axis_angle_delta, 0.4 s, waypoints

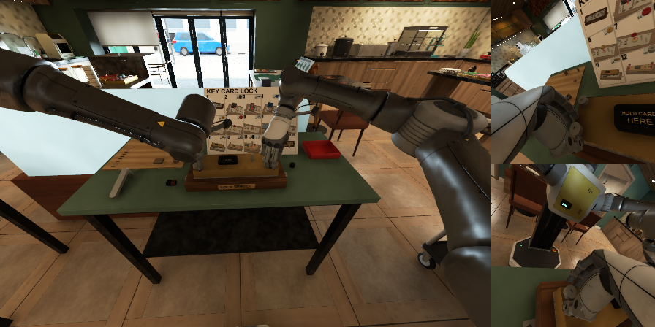R 592 -133 96, 0 0 -100, -80 61 0, 34, tips 14 26 134, 26 75 136, 7 76 135, -11 44 71. L 594 140 96, 0 0 -100, -78 -62 0, 33, tips 15 -27 134, 25 -76 135, 7 -75 135, -11 -44 71. Base. Camera 142 -5 443, 79 -4 -62, -6 -100 0

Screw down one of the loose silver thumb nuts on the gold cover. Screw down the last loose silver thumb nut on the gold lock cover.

right position: 0.1 0.0 0.0; rotation: -0.28 -0.61 -0.74 0.7; gripper: 2.0; thumb: 0.1 0.7 0.0; index: 0.0 -1.0 0.0; middle: 0.0 -0.8 0.0; ring: 0.0 0.0 0.0
left position: 0.0 0.0 0.0; rotation: 0.12 0.19 -0.98 0.5; gripper: 2.3; thumb: 0.0 -0.5 0.0; index: 0.0 0.5 0.0; middle: 0.0 0.7 0.0; ring: 0.0 0.0 0.0
base: 0.0 0.0 0.0
